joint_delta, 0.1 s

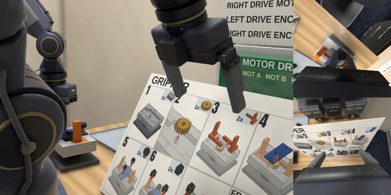R joints -4 -14 3 130 -30 44 22, 352 -240 272, 42 0 -91, -1 -100 0, 110. L joints 15 16 11 135 -42 35 -115, 302 241 102, 0 0 -100, -55 83 0, 25. Torso joints 532. Base. Camera -29 -571 379, 61 76 -22, 79 -62 1

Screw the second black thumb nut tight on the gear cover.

L531503537499489509301494 B500500500
